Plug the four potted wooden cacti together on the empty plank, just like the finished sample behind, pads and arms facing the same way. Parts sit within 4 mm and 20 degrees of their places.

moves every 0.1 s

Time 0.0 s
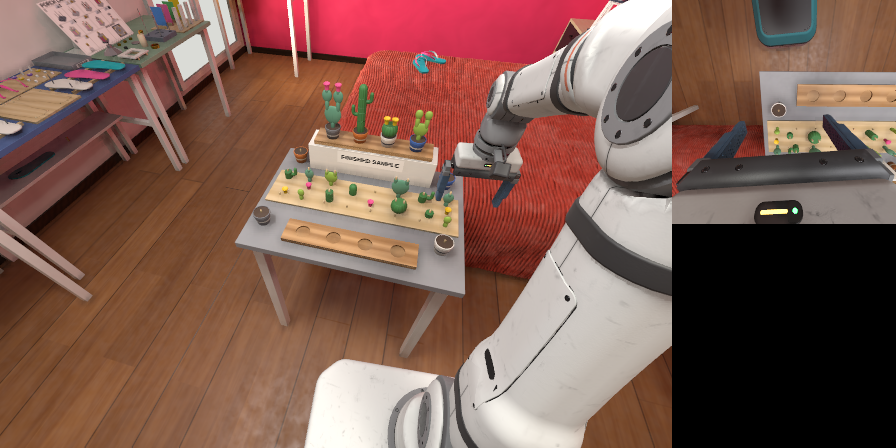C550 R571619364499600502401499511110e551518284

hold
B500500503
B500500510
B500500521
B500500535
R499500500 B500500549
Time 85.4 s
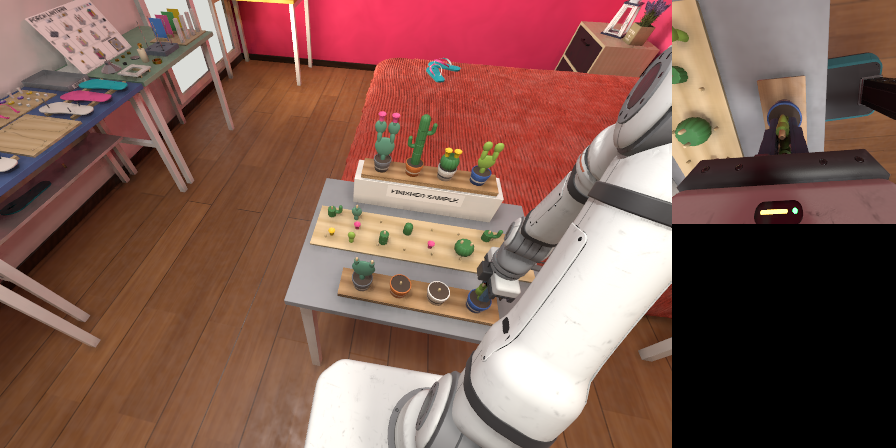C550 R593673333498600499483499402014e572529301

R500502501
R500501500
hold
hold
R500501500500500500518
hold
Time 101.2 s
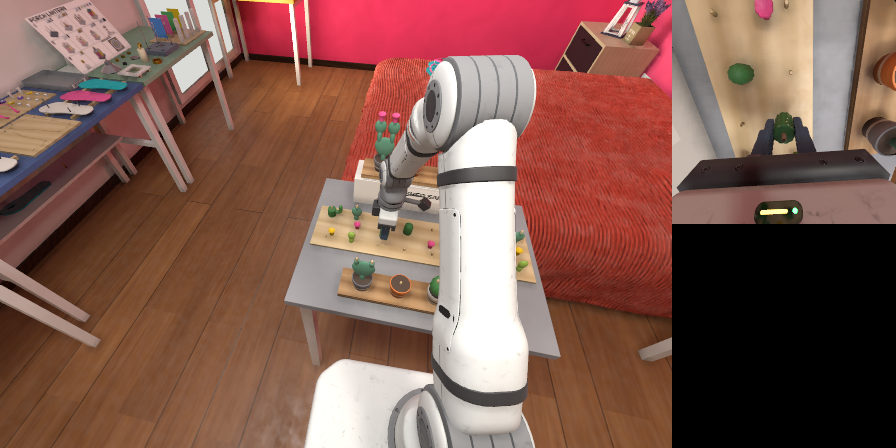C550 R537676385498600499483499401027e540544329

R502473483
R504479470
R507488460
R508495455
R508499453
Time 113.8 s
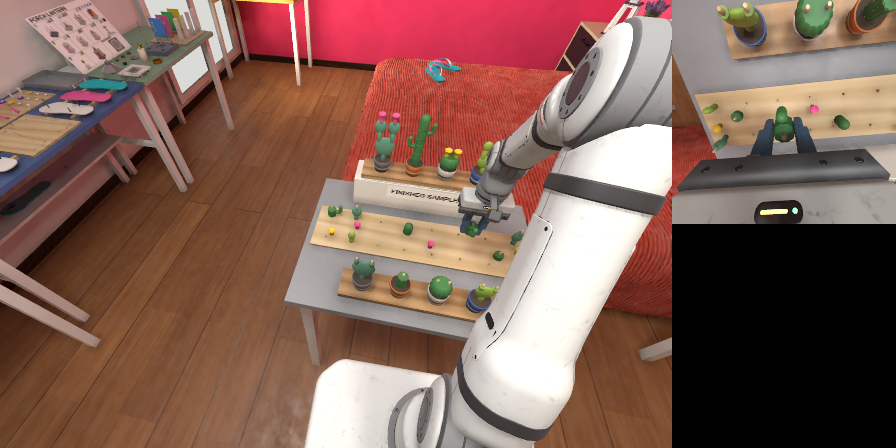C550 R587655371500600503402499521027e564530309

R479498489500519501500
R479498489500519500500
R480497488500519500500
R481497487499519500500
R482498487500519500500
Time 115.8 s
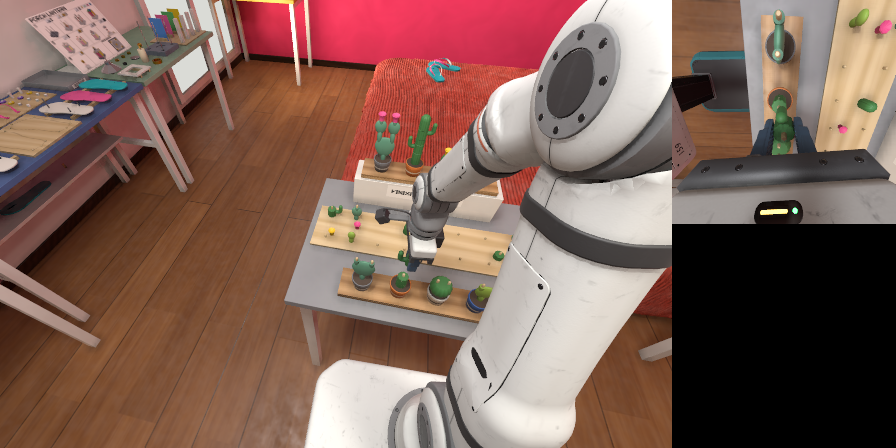C550 R546654347503600501507499600027e545520290

R492499494500508500500
hold
hold
hold
R500502500
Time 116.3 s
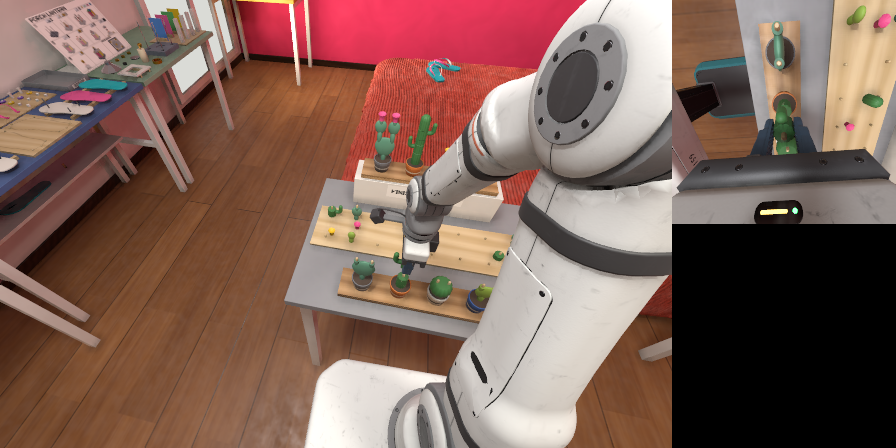C550 R544654345503600501514499599027e544520289

R500504500
R500508500
R501511500
R500513500
R500512500
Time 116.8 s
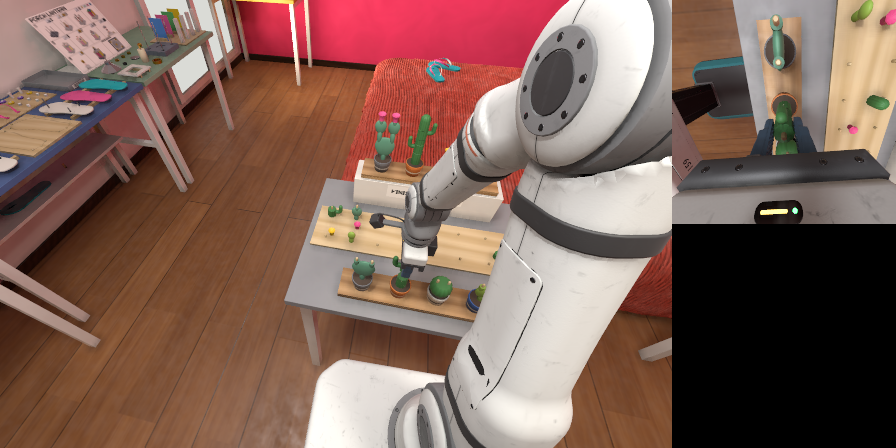C550 R544659345503600501514499599027e544521293

R499508500
R500504500
R500503500
R500502501
R500501500
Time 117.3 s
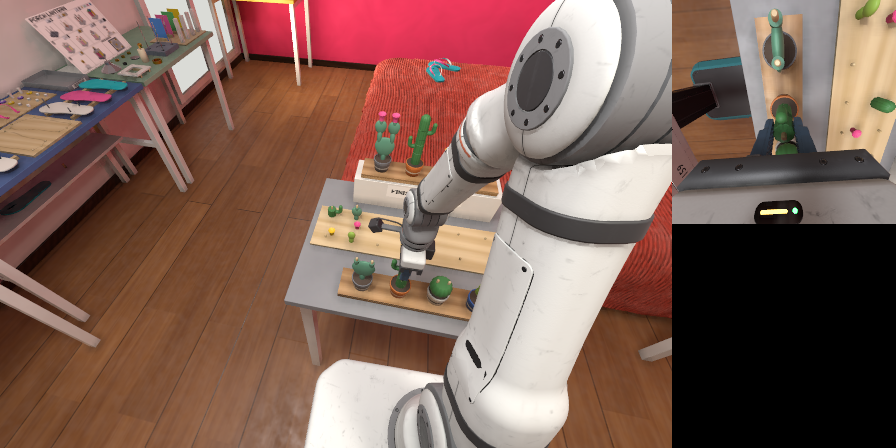C550 R544662346503600501514499599027e544522296

hold
hold
R500500500
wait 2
R501501500
hold
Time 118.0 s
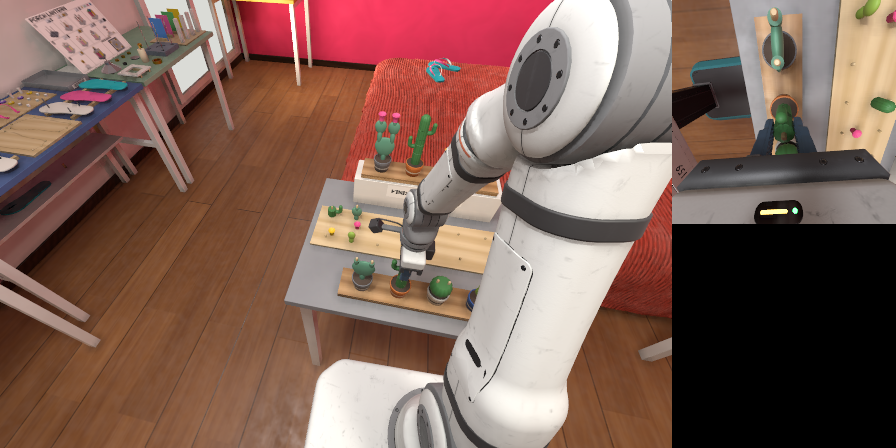C550 R544662346503600501514499599027e544522297

R501502499
R500503499
R500504500
R500504500
R501502500
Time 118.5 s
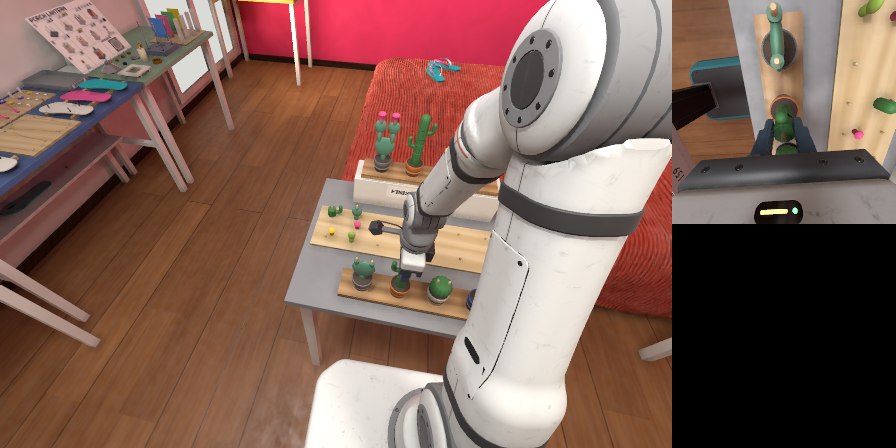C550 R544664345503600501514499599027e544523298

R501501500
hold
hold
hold
R499500500
hold
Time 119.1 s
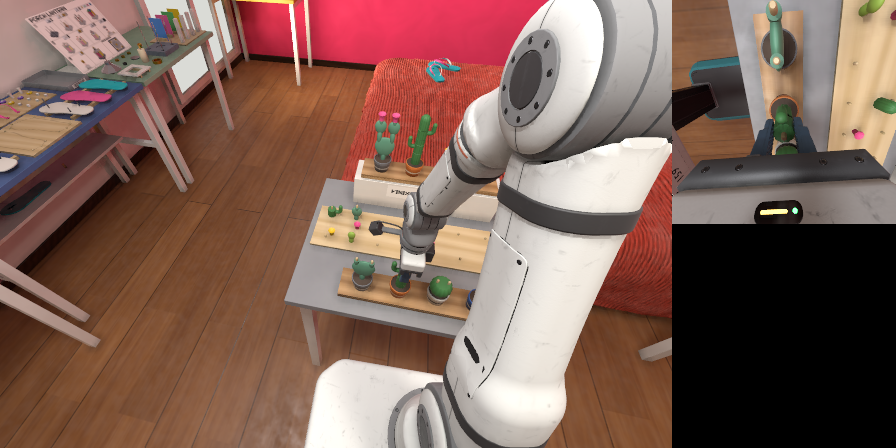C550 R544664346503600501514499599027e544523299

R499501501
hold
R500501500
R500501500
hold
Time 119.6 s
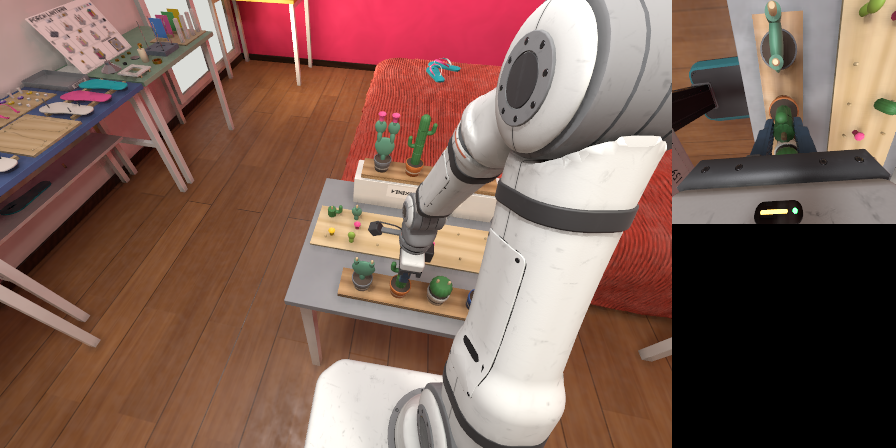C550 R544665346503600501514499599027e544524299

hold
hold
hold
R500500500500500500516
hold
hold
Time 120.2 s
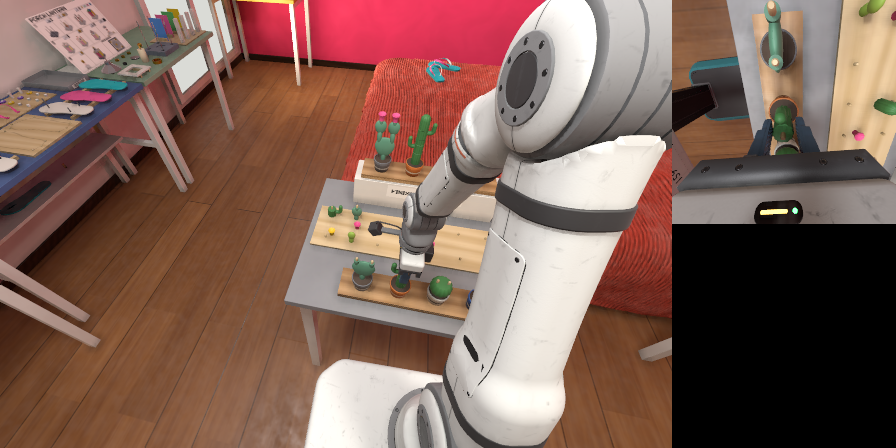C550 R544665346503600501514499599037e544524300

hold
hold
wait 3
R500497499
R500493500
R500487500
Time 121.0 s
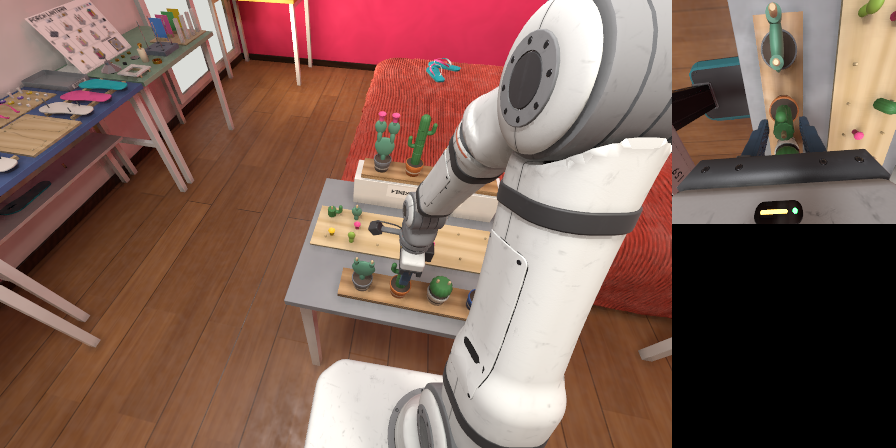C550 R544663346503600501514499599043e544523298

R500482501
R503475501
R508472502
R522481504
R536495506500501500492
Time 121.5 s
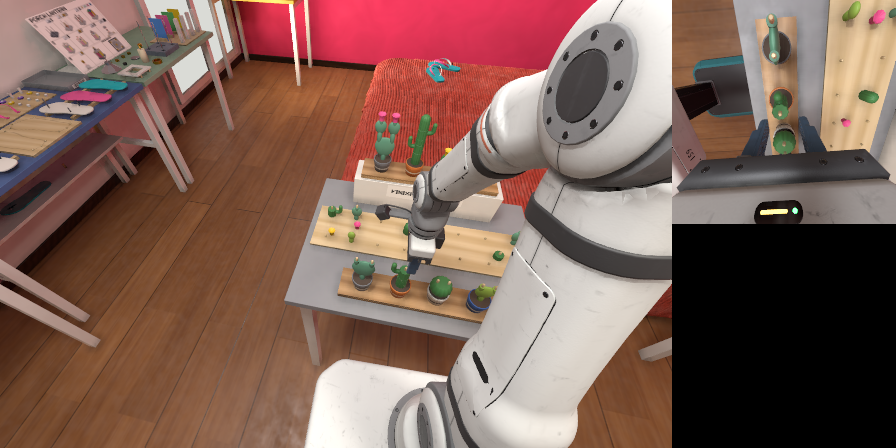C550 R548652347503600501514498599043e546519288

R543504508
R544507508
R544507508500500500493
R544507510
R545507511
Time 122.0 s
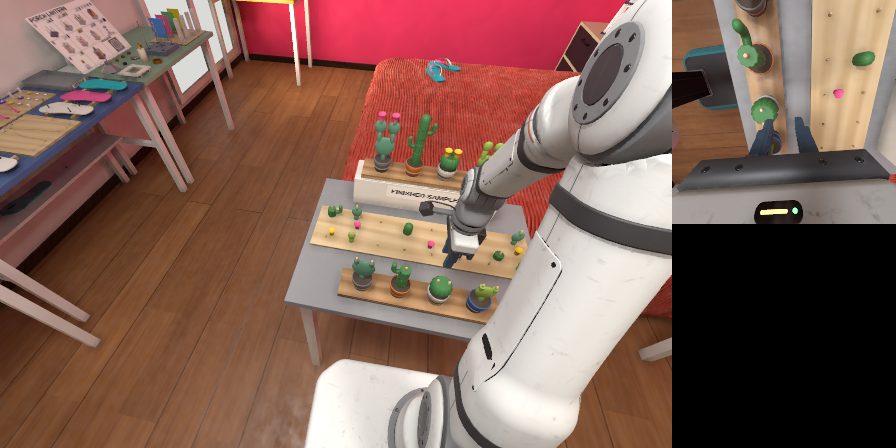C550 R569655351502600501515499599030e555522295

R545507511
R546507510
R547507510500501499500
R548507509
R549507507
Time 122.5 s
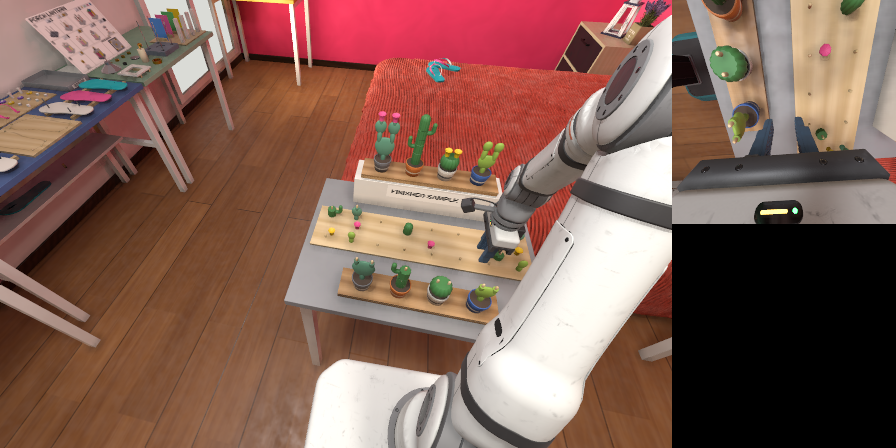C550 R596659357502600501515499599030e568528302

R547506508
R545506509
R543508509
R543511508
R543511509
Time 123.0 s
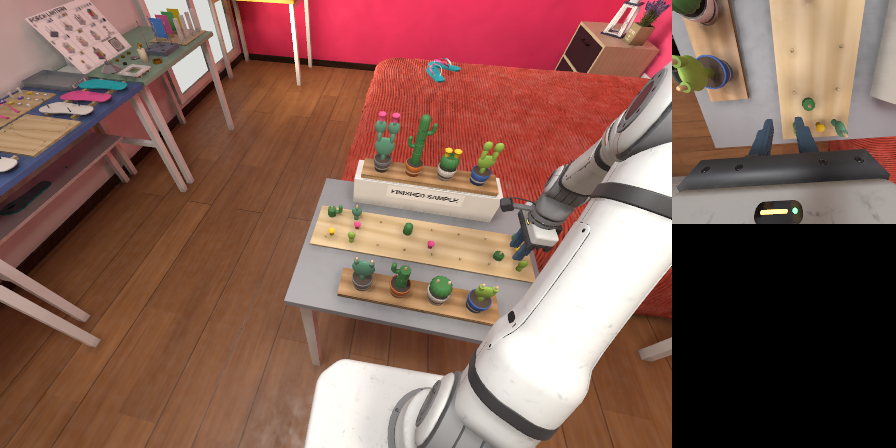C550 R621663361502600501515499599030e581536308

R541512509500501499500
R530522506
R517534503
R507537502
R503533501
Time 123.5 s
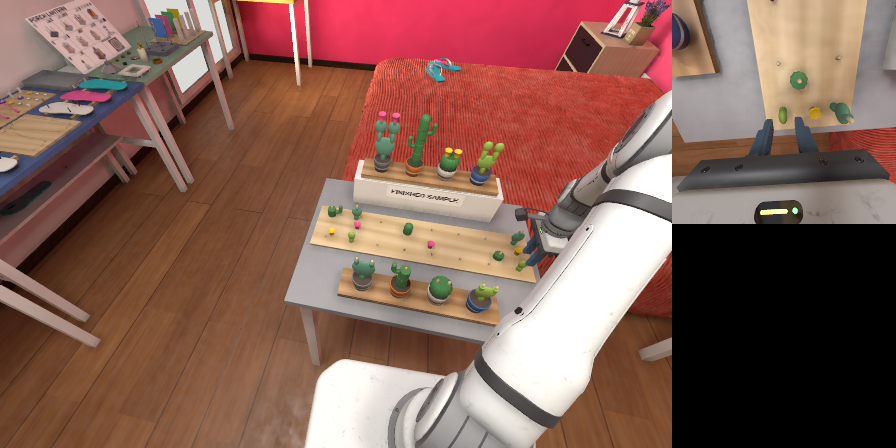C550 R634677364502600501516499599030e593548315

R501527500
R500521500
R500514500
R500508499
R499504499
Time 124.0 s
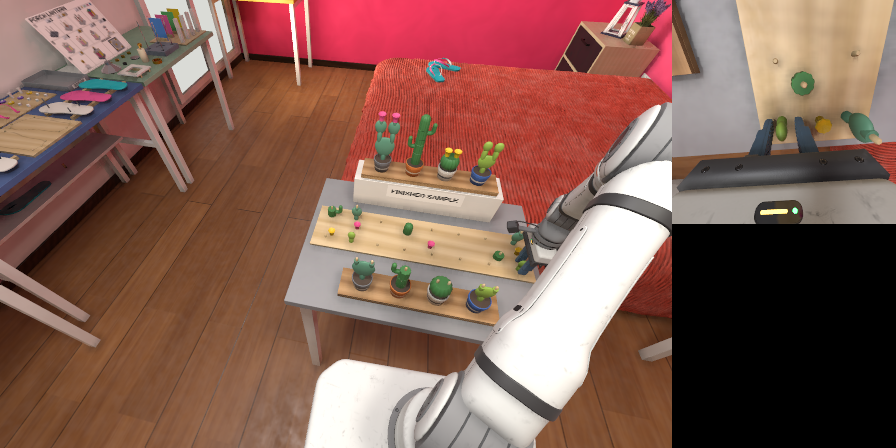C550 R635687364503600501516499599030e596554319

R498502499
R499501500
R500501500
hold
hold
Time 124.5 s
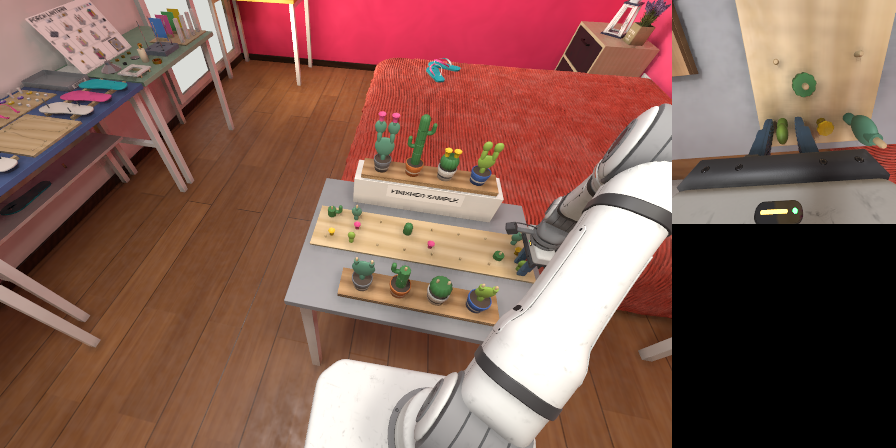C550 R634688364503600501516499599030e596554320

hold
R499499499500500500493
R499499498
R499499499500500500492
R500500499500500500492
R500500500
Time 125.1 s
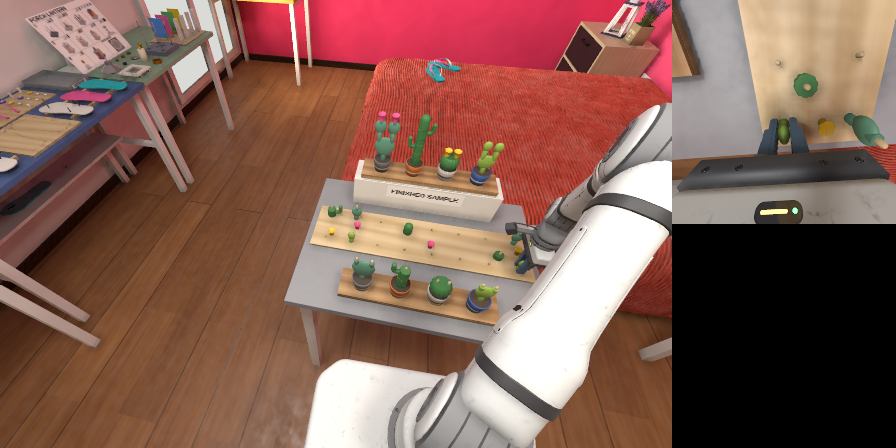C550 R634687364503600501516499599015e596554319

R500500500500500500494
hold
R500500500500500500494
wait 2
R500498499
R500496499
R500494499
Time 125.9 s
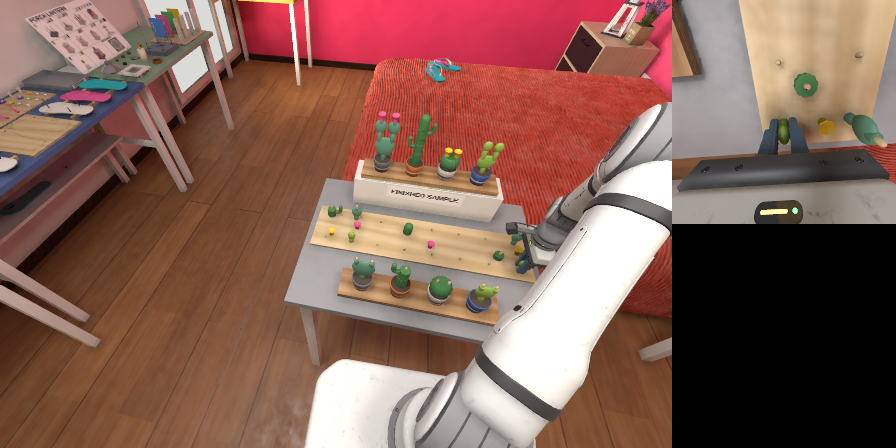C550 R634687363503600501516499599015e596554319

R500492499
R499487500
R499481500
R499473500
R499467498
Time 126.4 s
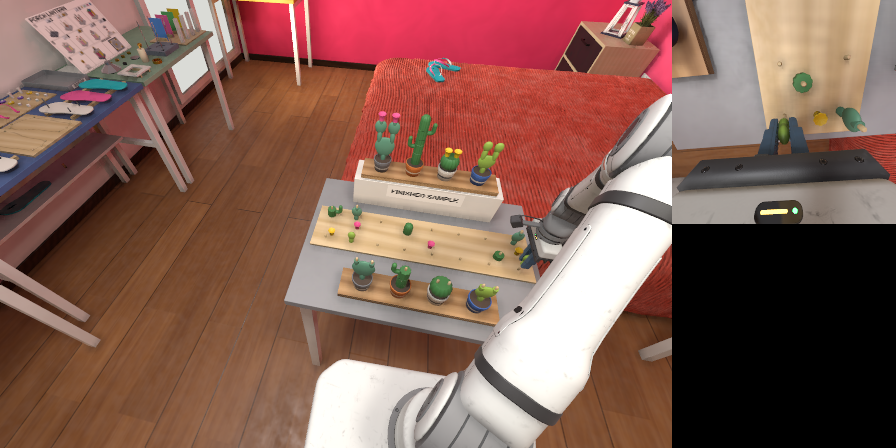C550 R634678363503600501516499599015e593548316

R500460499
R499457499
R496456497
R491459493
R480470484
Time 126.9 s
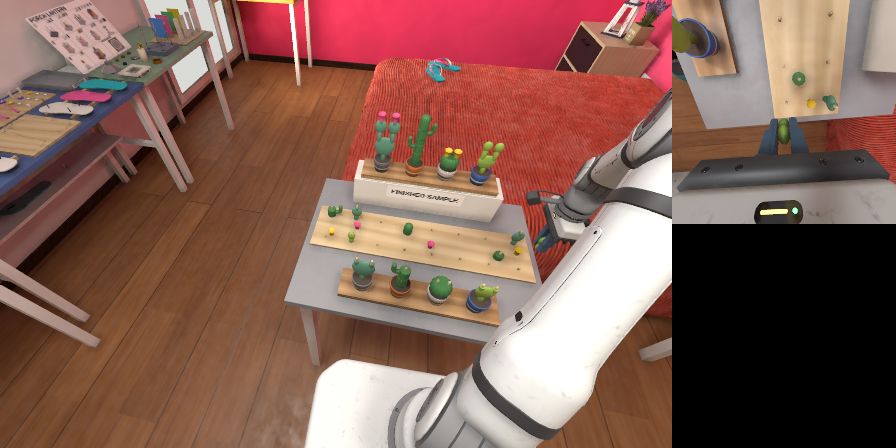C550 R632656362503600501516498599015e585537306

R470483475
R463491471
R460495471
R460496471
R462497471
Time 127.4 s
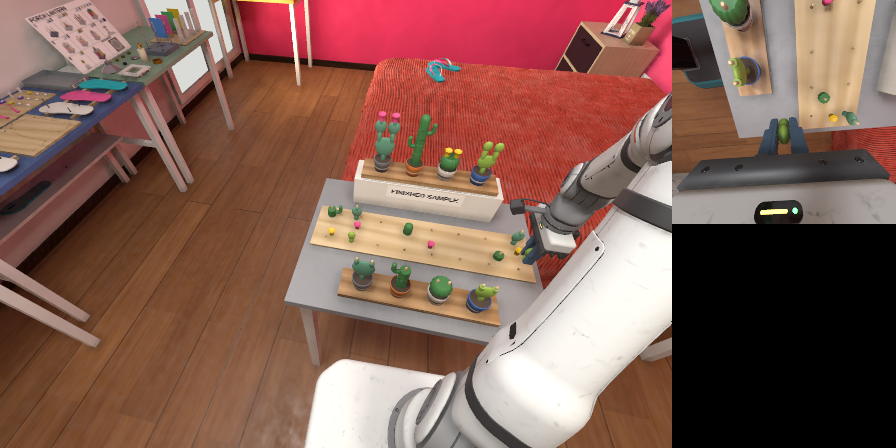C550 R613651347503600501516498599015e571525294

R465497472
R469499475
R475502480
R481505485
R490506492
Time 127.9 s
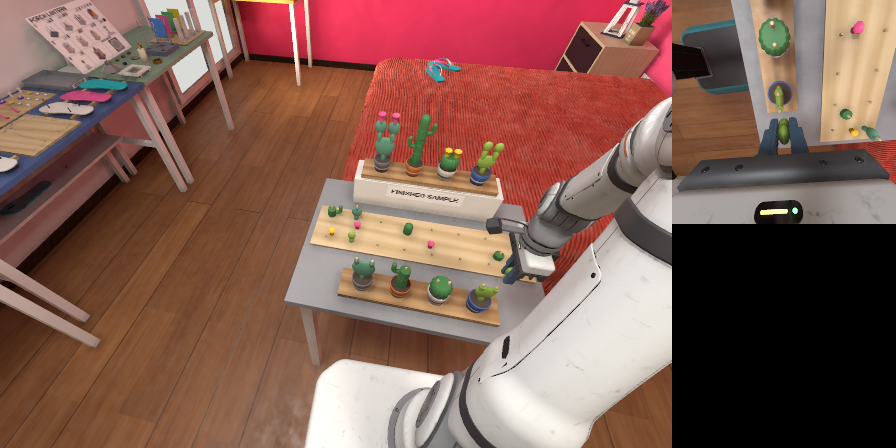C550 R598651335503600501516498599015e562520285

R497506497
R499505499
R500503500
hold
R501500500
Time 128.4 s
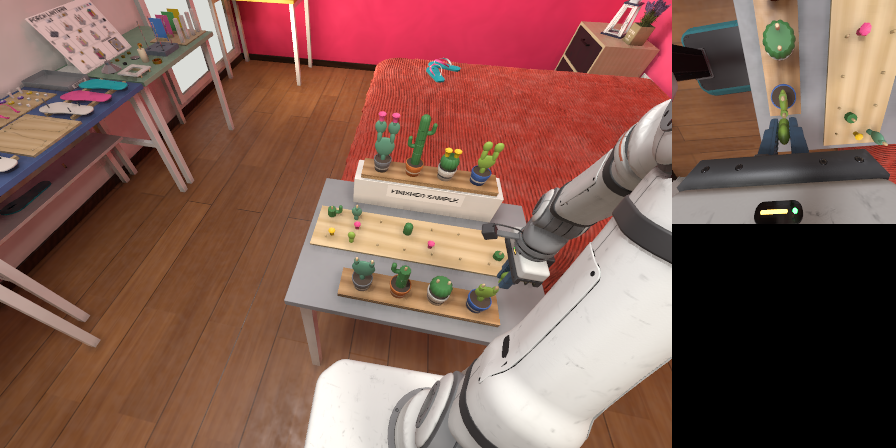C550 R597653334503600501516499599015e563521286

hold
hold
hold
R500504500
R500507500
R500509500
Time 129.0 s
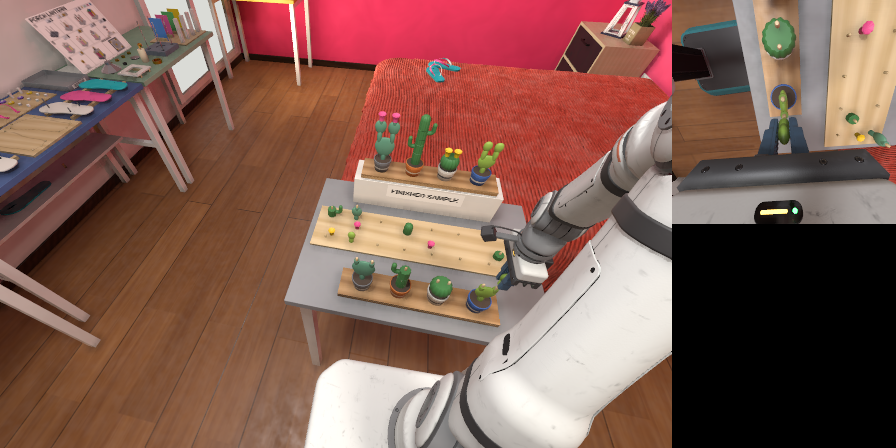C550 R597655334503600501516499599015e564521287

R500508501
R500505500
R500503500
hold
hold
hold
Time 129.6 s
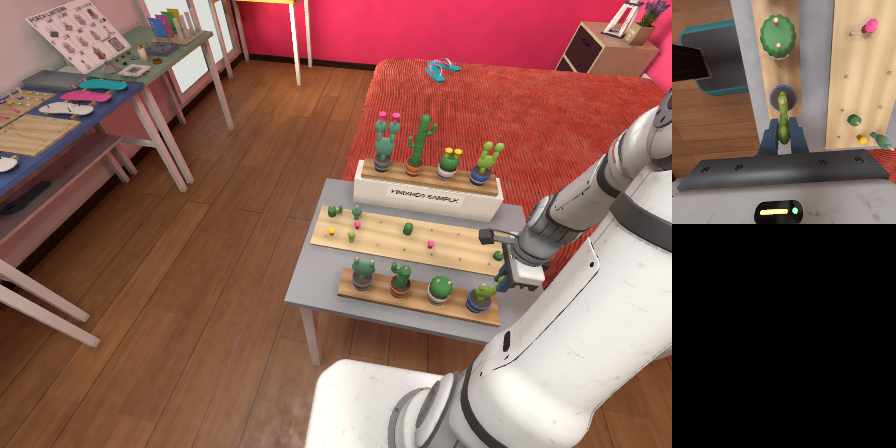C550 R597657334503600501516499599015e565522289

R500500500
R500501499
R499502499
R499503499
R500503500
R500502500
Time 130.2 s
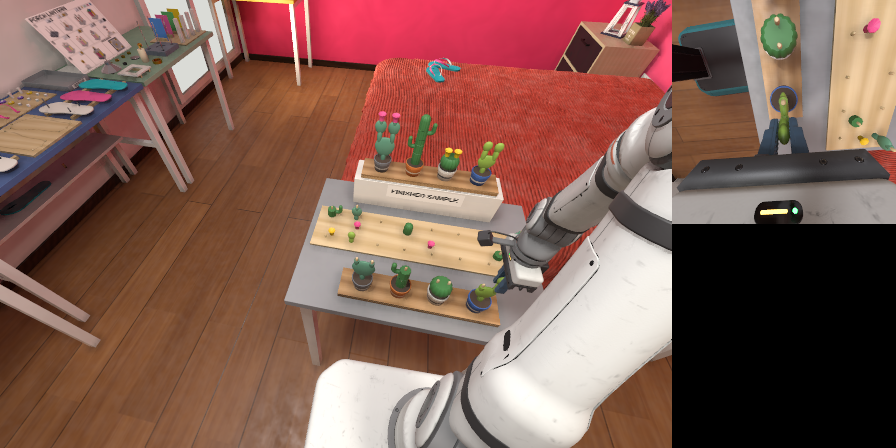C550 R597659334503600501516499599015e566522290

R500501500
hold
hold
R500501500
R500503500
R500504500
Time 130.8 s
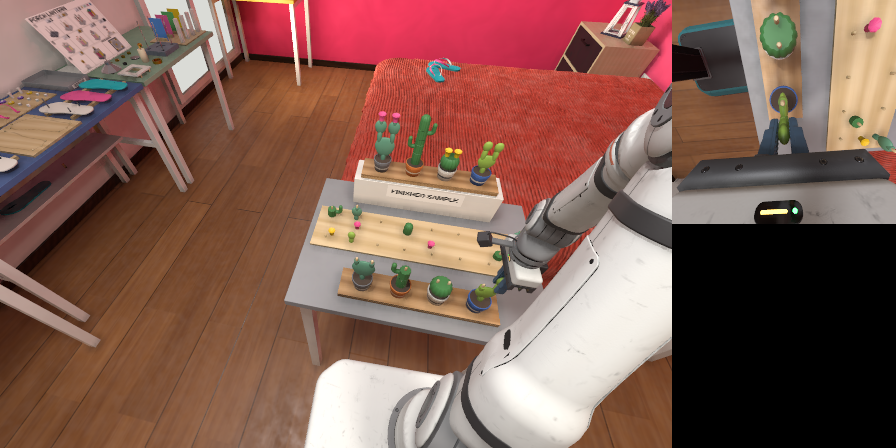C550 R597660334503600501516499599015e566523290

R500503500
R500502500
R500501501
hold
hold
